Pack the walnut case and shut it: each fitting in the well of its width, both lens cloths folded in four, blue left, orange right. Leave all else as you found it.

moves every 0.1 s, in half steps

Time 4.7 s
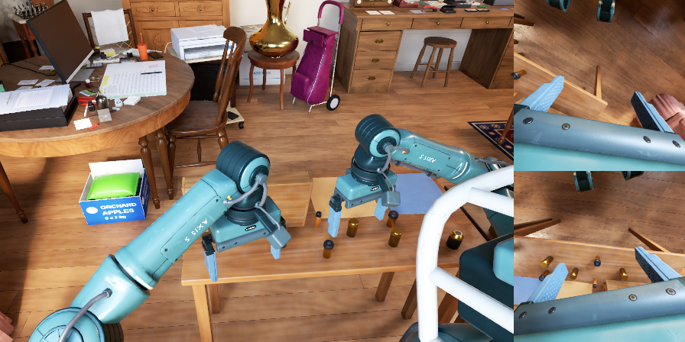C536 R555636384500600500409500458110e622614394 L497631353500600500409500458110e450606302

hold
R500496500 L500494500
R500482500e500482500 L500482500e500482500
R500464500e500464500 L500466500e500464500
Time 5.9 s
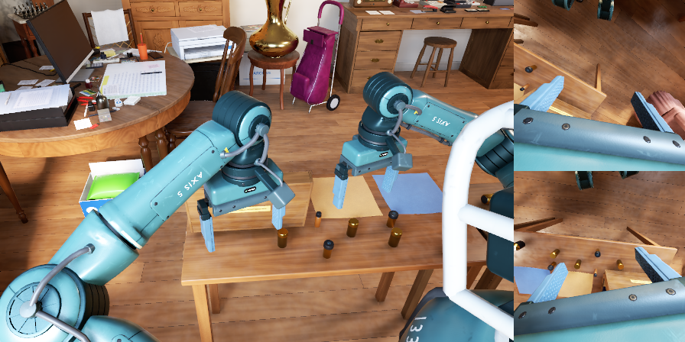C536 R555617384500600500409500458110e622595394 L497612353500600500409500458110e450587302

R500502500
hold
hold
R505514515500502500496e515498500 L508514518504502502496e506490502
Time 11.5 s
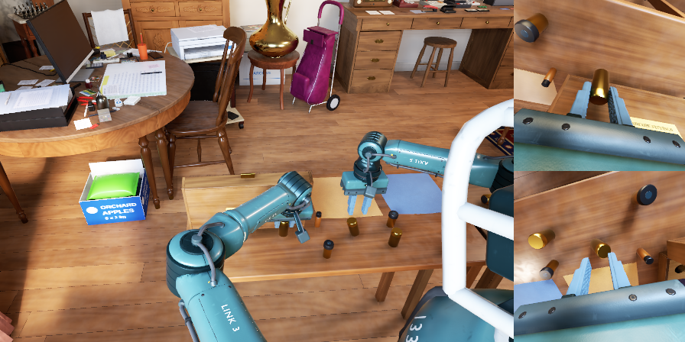C536 R573670433499600501400499491029e637613393 L520669420497590543400500492029e479610337

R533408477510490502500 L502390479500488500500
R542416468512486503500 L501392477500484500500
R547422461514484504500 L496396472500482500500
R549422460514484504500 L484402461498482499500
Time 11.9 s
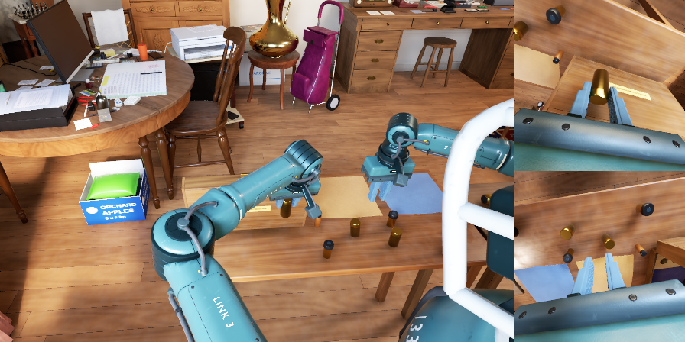C536 R582652425496599511402498481020e650605389 L520646415492590542402500480029e476598335

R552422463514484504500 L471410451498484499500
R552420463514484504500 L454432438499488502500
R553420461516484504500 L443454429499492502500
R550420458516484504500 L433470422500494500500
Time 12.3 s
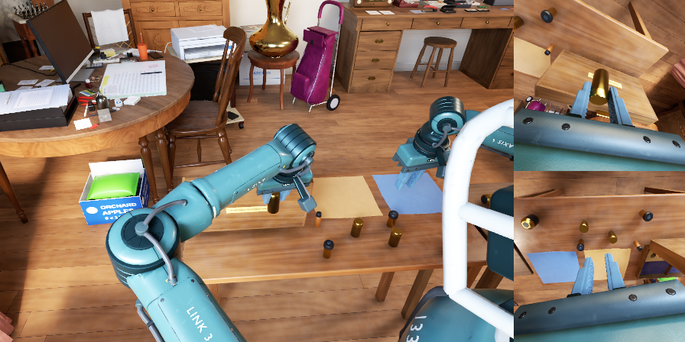C536 R594635417491597522405498469020e664601381 L510633401488590541404500472029e467589326

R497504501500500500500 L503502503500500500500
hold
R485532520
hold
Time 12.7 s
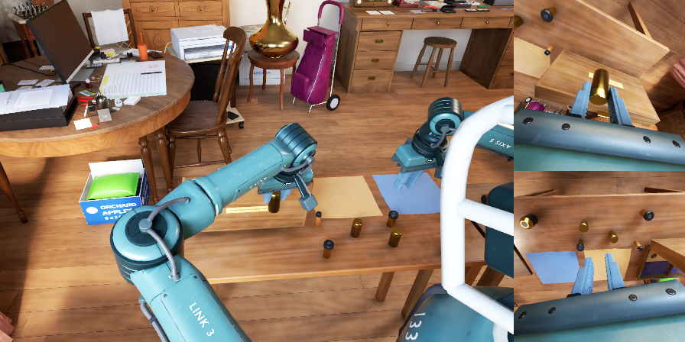C536 R592638419492598520404498471020e664602381 L512634404488590541404499472029e467589326

hold
R490522509496504498506 L486498486
R482546518492508499516 L473494467500498500500
R468568524488512497500 L451486445500496500500
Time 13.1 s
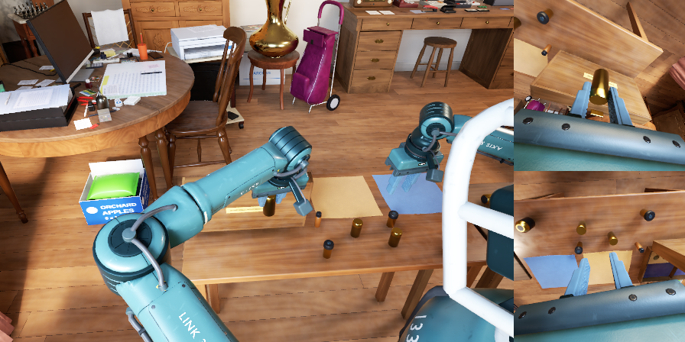C536 R589643421493598517403498475036e662603383 L508633398488590542404500472029e464589323

R461582531484516496513 L438482431498494499500
R459594537485516494500 L430480423498494499500
R456598538484516496512 L428478423500494500500
R460592533484516496500e436528523 L428478423500494500500
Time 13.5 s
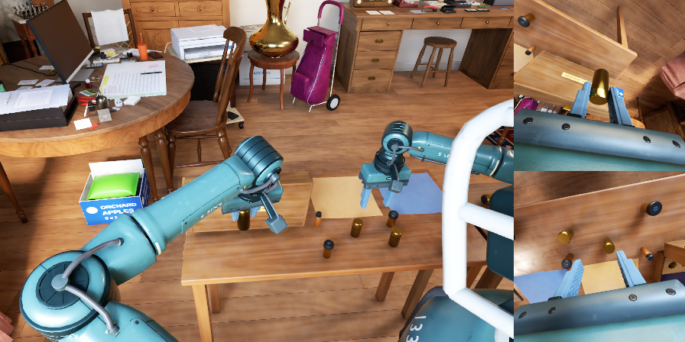C536 R580663429498600505401499486057e649609389 L493629383486590541405500468029e452589307

R466580529486514496500 L430480423498494499500
R476558520493510497500 L428478423
R486540512 L427478420497496501500
R492524508 L425476419497494501500
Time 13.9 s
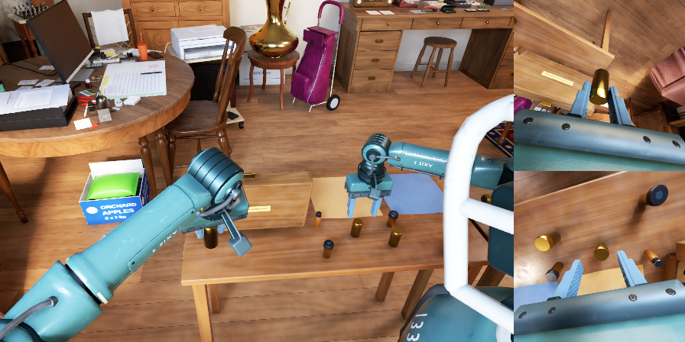C536 R576674432500600499400500492057e639614392 L478624366485590540407500464029e443590288

R496516505 L427476420500494500500
L427478420500494500500
R500502500 L429480421498494499500
L436480430498494499500
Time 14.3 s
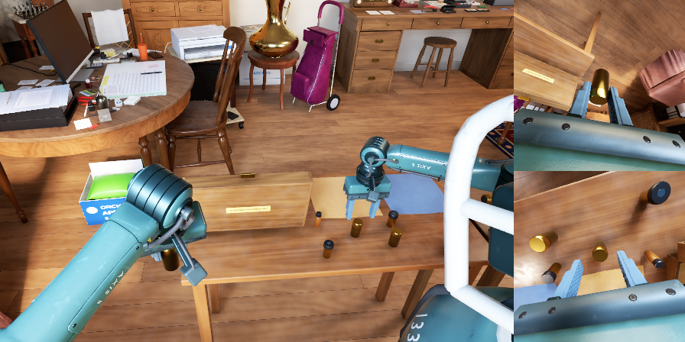C536 R576676433500600500400500492057e638615392 L463620349484591539408501460029e440595267

L445482440
L458486456499496502500
L471490471
L483494484
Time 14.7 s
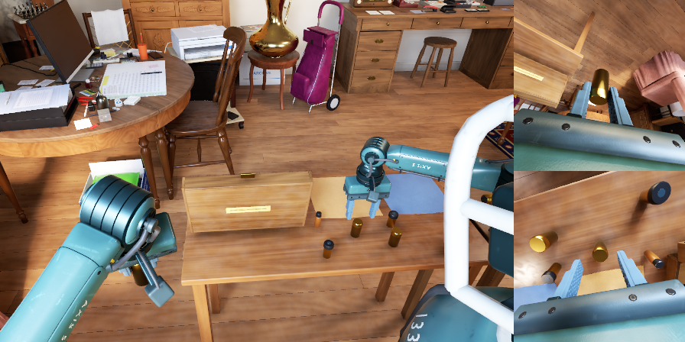C536 R576676433500600500400500492057e638615392 L455617341482591539409500458029e440598256

L489496489
L493498495
hold
L500500500
hold
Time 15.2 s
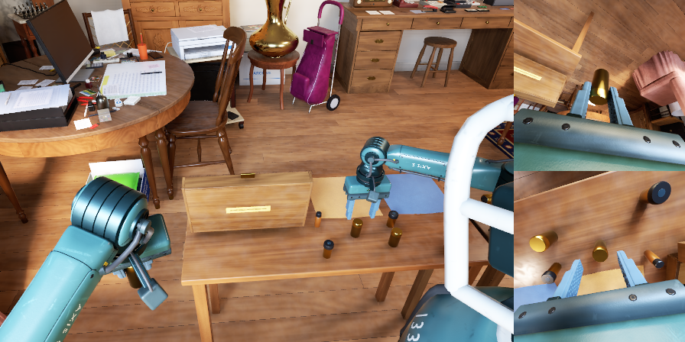C536 R576676433500600500400500492057e638615392 L453617340482591539409500458029e441598254

R500504500500500500489
R499520502
R497538503500500500490
R497544503
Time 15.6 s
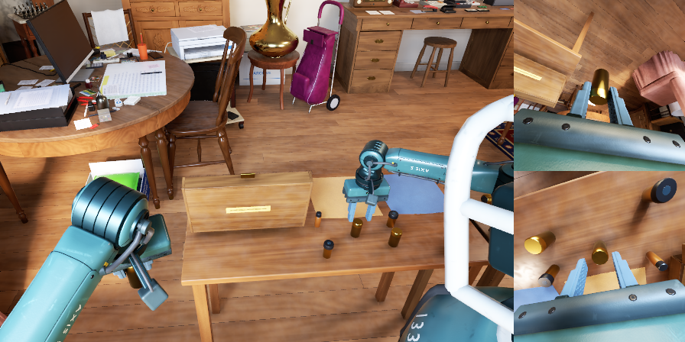C536 R575680433500600500400500492041e638616392 L453617340482591539409500458029e441598254

R499538502
R502526501
R502518501
hold
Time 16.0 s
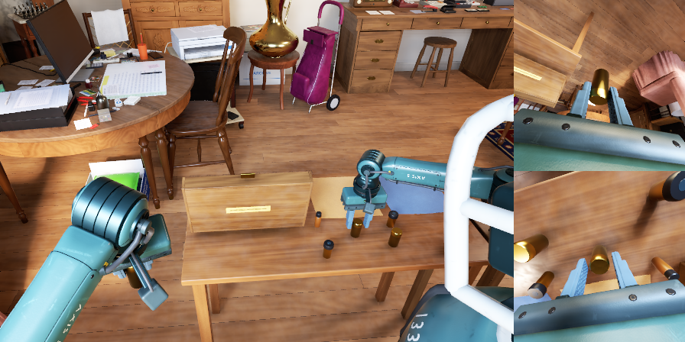C536 R575686433500600500400500492041e637619392 L453617340482591539409500458029e441598254

R500502500500500500503
hold
R500500500500500500477
hold
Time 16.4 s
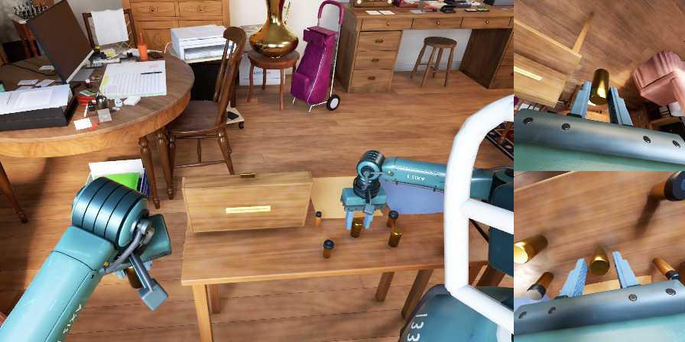C536 R575687433500600500400500492039e637619392 L453617340482591539409500458029e441598254

hold
hold
hold
hold
R500486500
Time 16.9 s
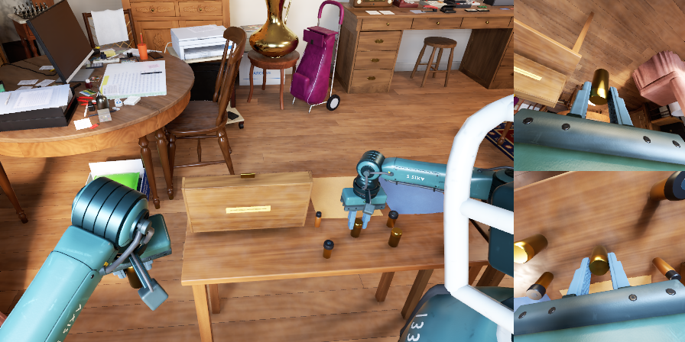C536 R575687433500600500400500492028e637619392 L453617340482591539409500458029e441598254

R498462499
R500432500
R504408495
R516396487502496501500
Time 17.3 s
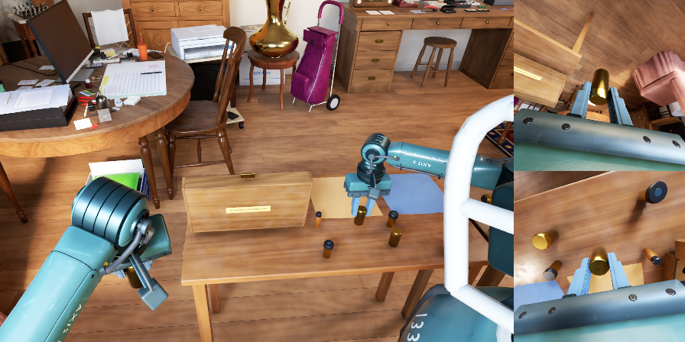C536 R576671433500600500400500492028e639614392 L453617340482591538409500458029e441598254

R530398476509490504500
R542402466516484504500
R550408458516482504500
R551410454516482504500
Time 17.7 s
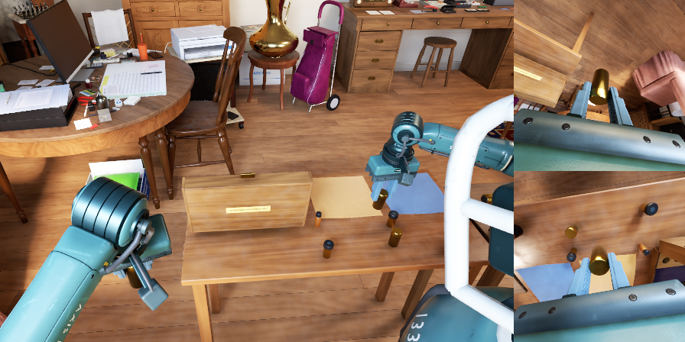C536 R584653426497599510402499482028e652606388 L453617340482591539409500458029e441598254

R553412455516482504500
R554412458516482504500
R552412459516482504500
R547414459516482504500
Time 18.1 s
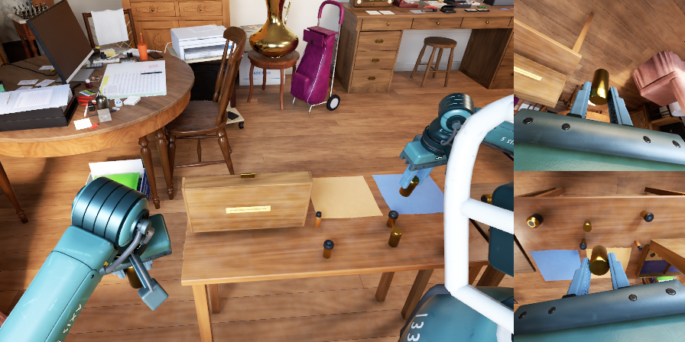C536 R596632416491597522405498468028e667602379 L453617340482591539409500458029e441598254

R545418460516482504500
R537432468512486503500
R526450478508490501500
R516468487506494500500
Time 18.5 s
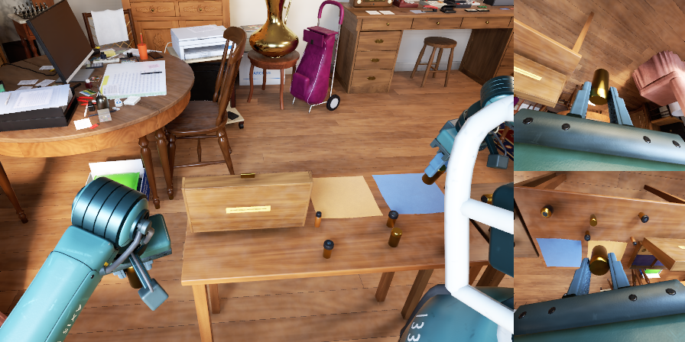C536 R603619410486595530409500459028e674599372 L453617340482591539409500458029e441598254

R510480491504496502500
R507490494
R503496497
hold
hold
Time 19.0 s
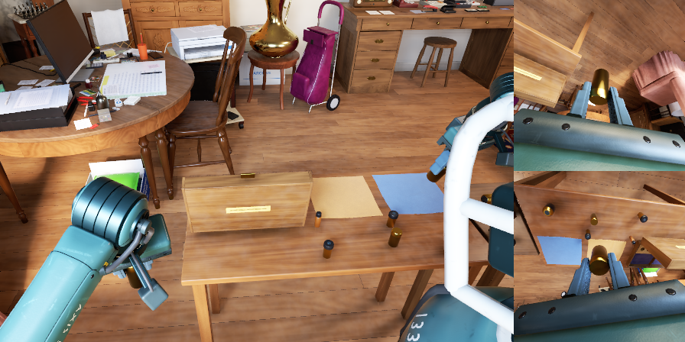C536 R604617409486594530409500458028e676599371 L453617340482591538409500458029e441598254

E502509
E508532
E515561
E520582
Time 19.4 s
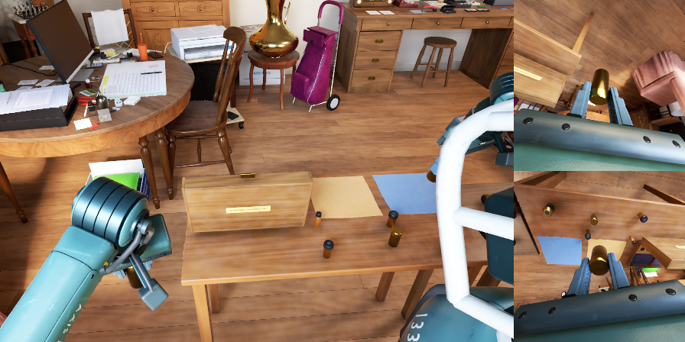C536 R604617409486594530409500458028e676599371 L453617340482591539409500458029e441598254

E520584
E515563
hold
hold
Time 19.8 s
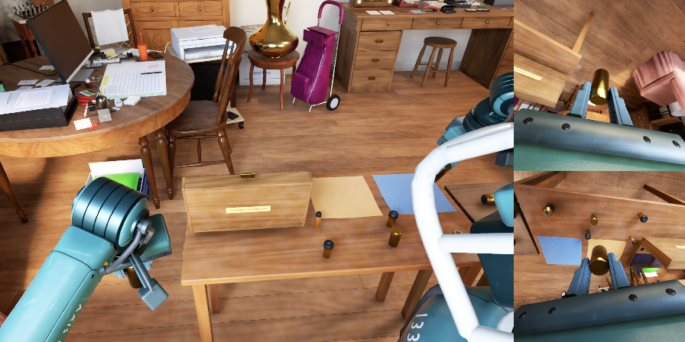C536 R604617409486594530409500458028e676599371 L453617340482591539409500458029e441598254

hold
hold
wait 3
B503501503
B508505512
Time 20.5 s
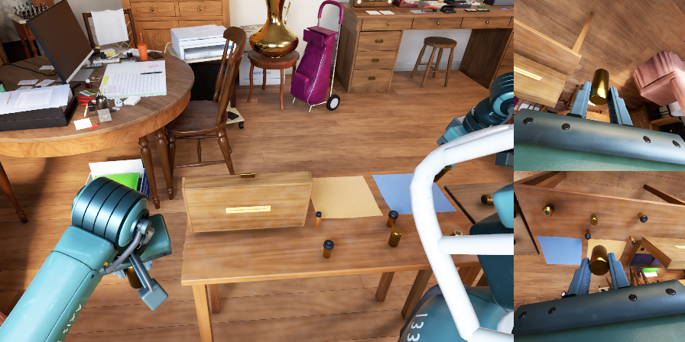C536 R604617409485594530409499458028e675599372 L453616340482591539409500458029e440598254

B516510523
B524516534
B531520544
B537525553
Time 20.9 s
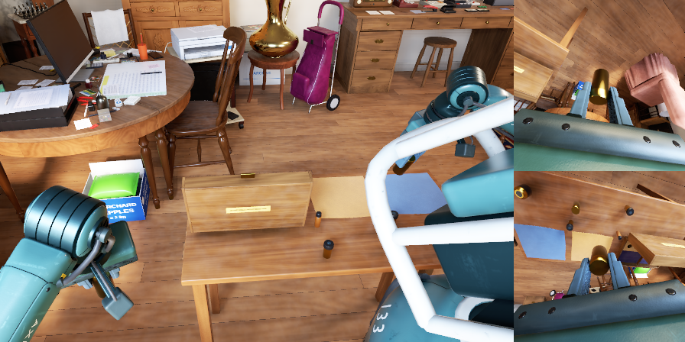C536 R582617417483594529414499450028e657599386 L439616334478591537413500450029e434598248

B543528561
B548532568
B551535573
B553538577
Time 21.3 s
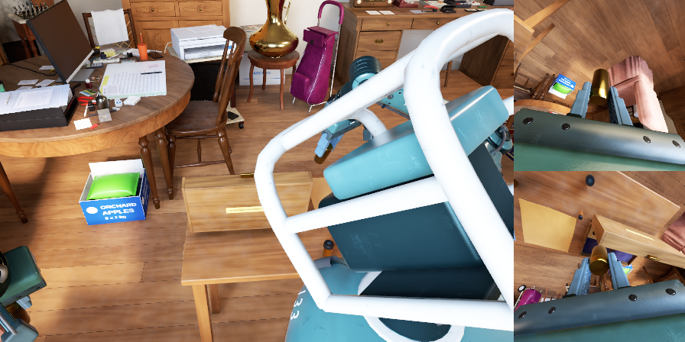C536 R535617428477594525425499434028e614599412 L411616319472591532425500434029e423598233

B555539580
B556539581
B556539581
B554538579
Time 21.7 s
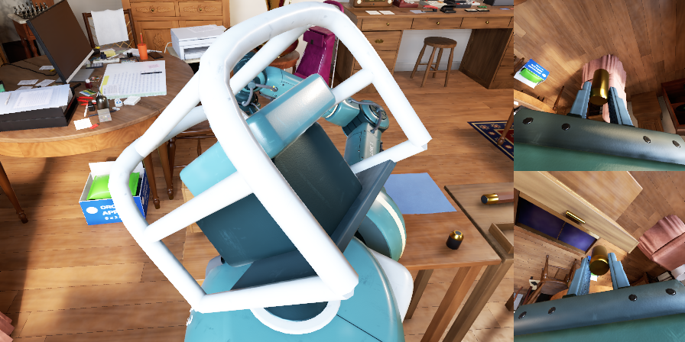C536 R483617429473594520440499420028e557599431 L384617296466591525440500420029e413598212

B551536576
B548533571
B544530564
B539526556
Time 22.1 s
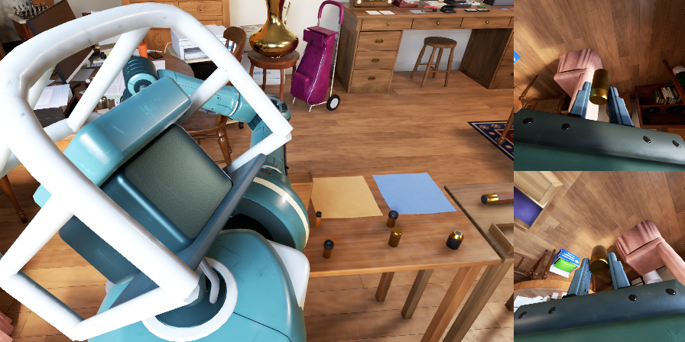C536 R425617416469594513461500408028e503599436 L361617263461591516461500408029e409598191

B533522547
B527517538
B520513528
B513508518
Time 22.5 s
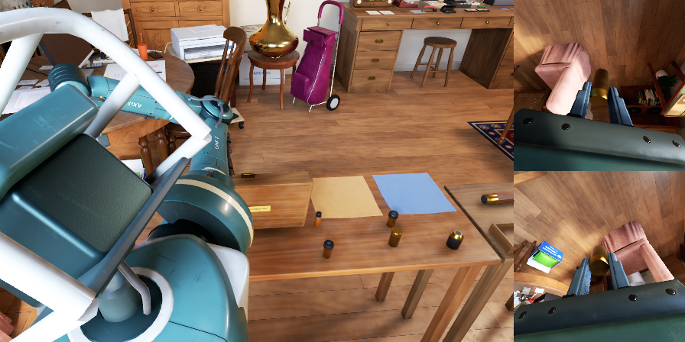C536 R398617405468594509472500404028e473599434 L352617245459591512472500404029e409598180

hold
hold
hold
hold
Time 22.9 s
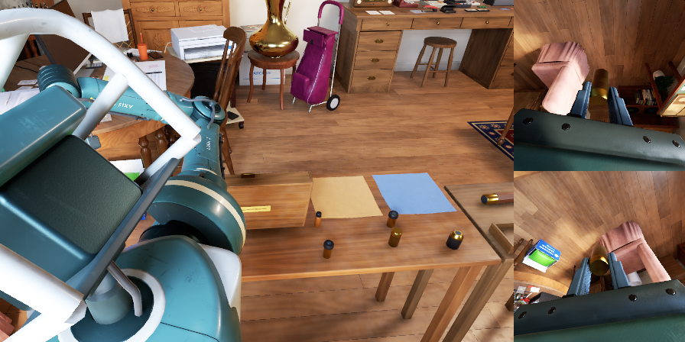C536 R396617403467594508474499404028e470599434 L352616244459591511473500404029e409598179

hold
hold
hold
hold
B502500497
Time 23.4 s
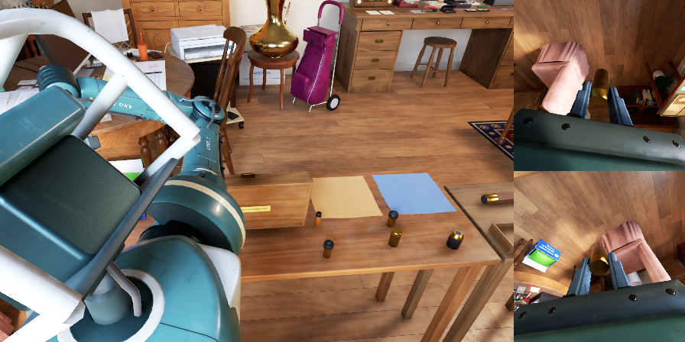C536 R395617403467594508474500404028e470599434 L351617244459591511473500404029e409598179

B506501493
B511502489
B516503485
B520504480
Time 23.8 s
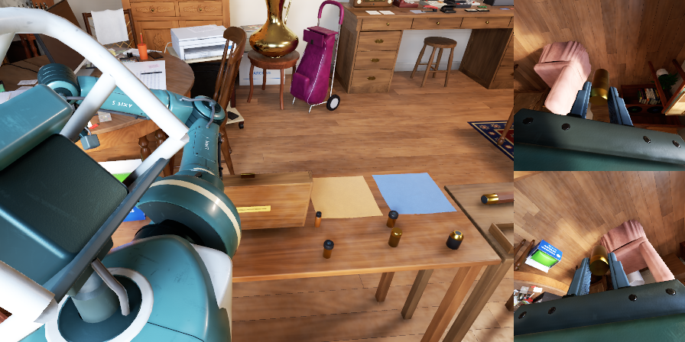C536 R395617405468594509471500404028e470599434 L347617247459591512471500404029e401598181

B524504475
B528505471
B532505467
B536506463
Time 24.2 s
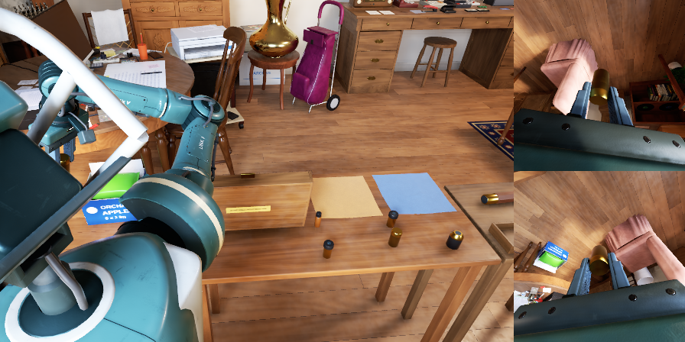C536 R392617413469594512463500407028e470599435 L330617260461591516463500407029e380598189

B540506459
B543507455
B547507452
B551507448
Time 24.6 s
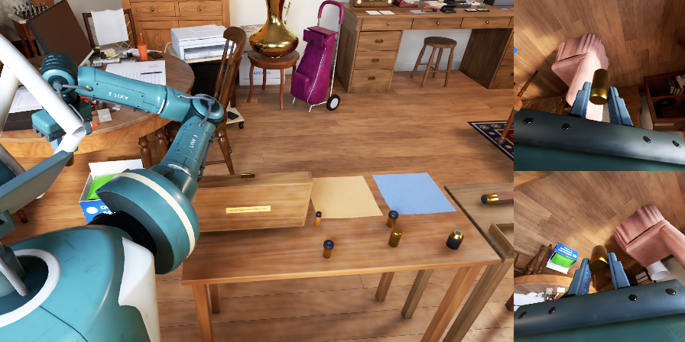C536 R390617425470594516451500413028e470599437 L308617281463591521451500413029e348598204

B554507445
B557508442
B560508439
B562508436
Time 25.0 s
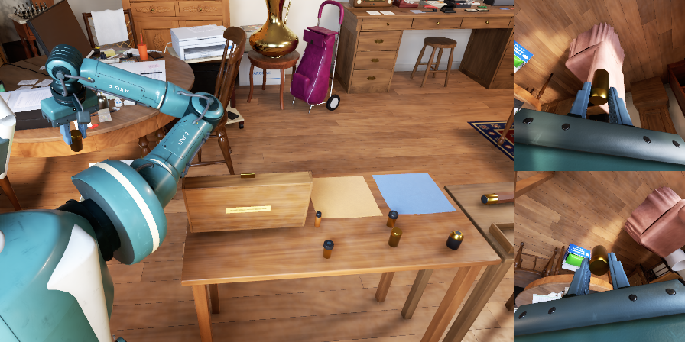C536 R389617439473594520439500421028e469599439 L287617308466591526439500421029e310598231

B565509433
B567509431
B569509429
B571509427
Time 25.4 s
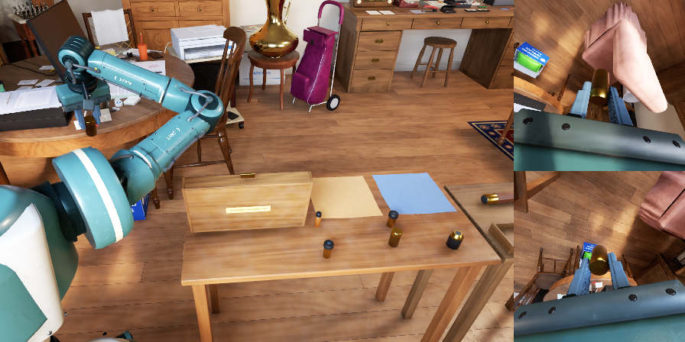C536 R391617461478594526423500437028e470599442 L262617356473591533422500437029e272598270

B573509426
B574509424
B575509423
B576509422
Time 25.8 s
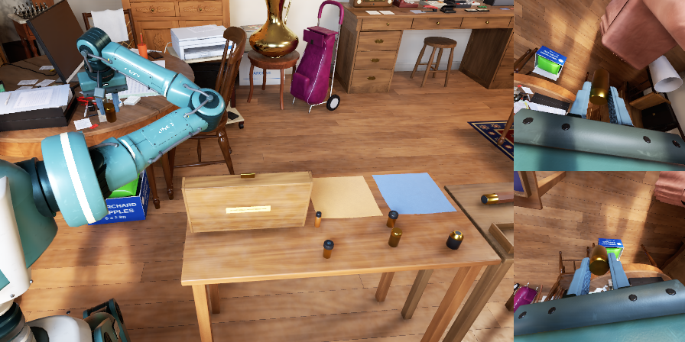C536 R398617481485594530410500455028e471599445 L250617407481591538410500456029e240598321

B577509422
B577509421
B577509421
B577509421
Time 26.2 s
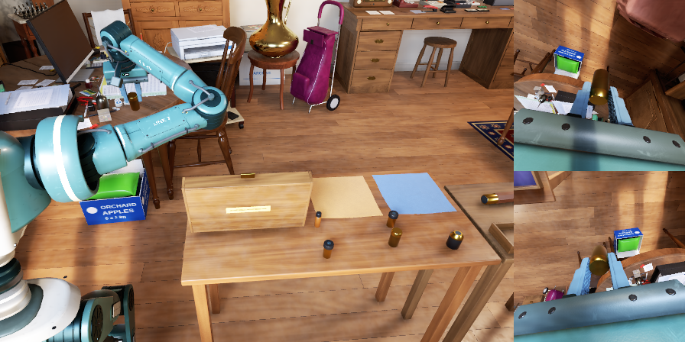C536 R410617499492594533403500477028e473599448 L249617462491591541403500478029e219598381

B577510421
B575510423
B575509424
B574509425
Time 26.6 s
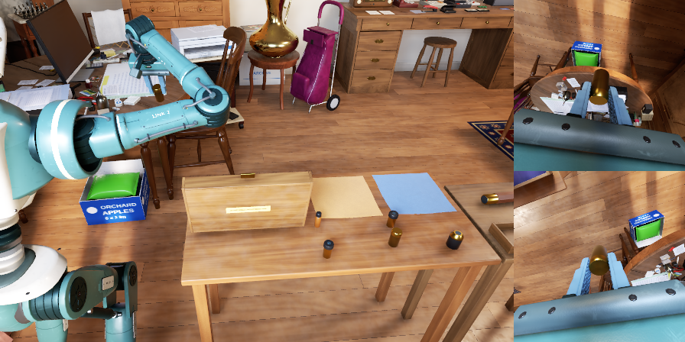C536 R426617514500594534400500500028e475599450 L260617515500591542400500500029e213598443

B572509426
B570509428
B568508430
B566508431
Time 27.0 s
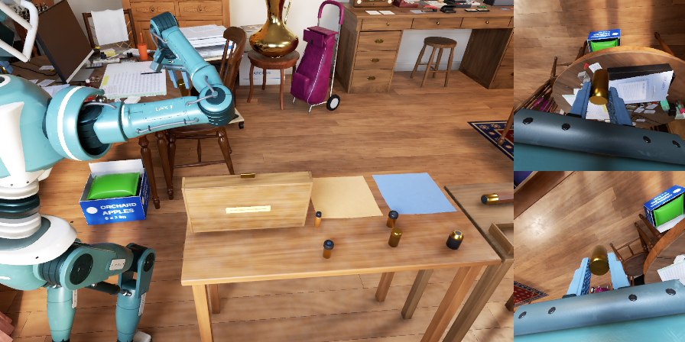C536 R443617525507594533402500522028e478599452 L282617561509591541402500522029e220598501

B564509434
B562509437
B559508440
B555508443
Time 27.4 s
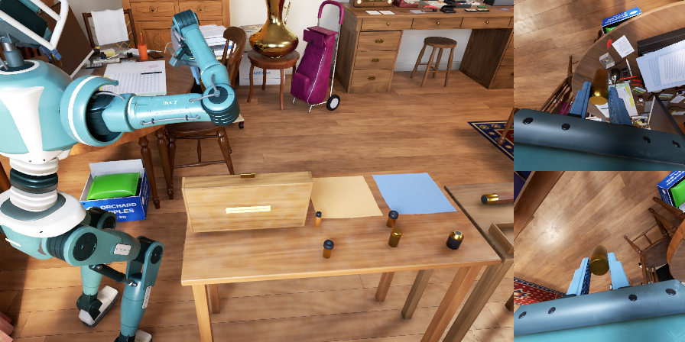C536 R460617531513594531408500540028e480599452 L308617597517591539408500540029e236598549

B552507446
B549507449
B546507453
B542507457
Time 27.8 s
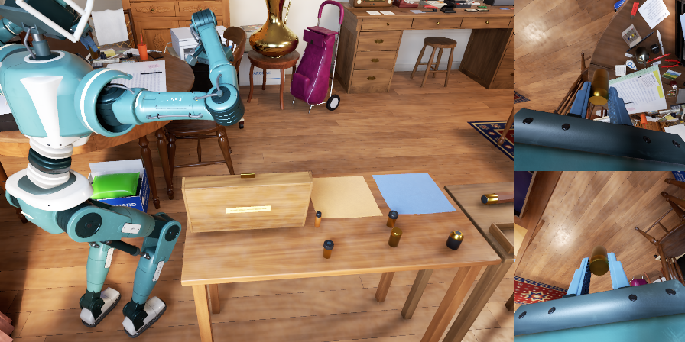C536 R475617533517594529415499553028e482599453 L335617622522591536415500553029e256598585

B538506461
B534505465
B530505469
B526505473
